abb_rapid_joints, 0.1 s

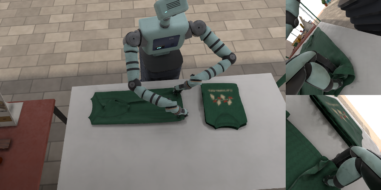R joints 66 23 -48 67 97 -76 -16, 559 10 14, -1 -3 -100, 17 98 -3, 17, tips 12 21 105, 18 50 106, 3 52 105. L joints 62 50 -69 114 101 -57 -18, 371 37 15, 0 -5 -100, 18 98 -5, 12, tips 12 -25 105, 17 -50 106, 3 -51 105. Torso joints 214. Base. Camera 1053 -330 1284, -49 7 -87, 21 98 -4
T_ROB_R: MoveAbsJ [66.1,22.7,-48.2,67.2,97.3,-76.3,-15.6], vmax, fine, tool0;
T_ROB_R: g_MoveTo 16.9;
T_ROB_R: Set_thumb [12.1,21.3,104.6];
T_ROB_R: Set_index [18.0,49.8,106.1];
T_ROB_R: Set_middle [3.1,51.9,105.5];
T_ROB_L: MoveAbsJ [61.7,50.2,-68.8,114.2,101.4,-57.2,-18.0], vmax, fine, tool0;
T_ROB_L: g_MoveTo 12.5;
T_ROB_L: Set_thumb [12.5,-25.3,104.6];
T_ROB_L: Set_index [17.3,-50.2,106.1];
T_ROB_L: Set_middle [3.3,-50.6,105.3];
Set_torso [214.4];
Set_base [0.0,0.0,0.0];

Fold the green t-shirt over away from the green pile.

T_ROB_R: MoveAbsJ [65.6,22.8,-48.0,67.0,97.3,-76.0,-16.4], vmax, fine, tool0;
T_ROB_R: g_MoveTo 7.3;
T_ROB_R: Set_thumb [13.1,26.3,104.6];
T_ROB_R: Set_index [18.0,42.3,105.1];
T_ROB_R: Set_middle [3.2,46.4,105.5];
T_ROB_L: MoveAbsJ [61.9,49.7,-69.1,113.8,101.2,-57.4,-17.7], vmax, fine, tool0;
T_ROB_L: g_MoveTo 1.2;
T_ROB_L: Set_thumb [12.5,-30.1,104.3];
T_ROB_L: Set_index [17.3,-42.3,105.3];
T_ROB_L: Set_middle [3.3,-45.1,105.4];
Set_base [-0.1,0.0,0.0];
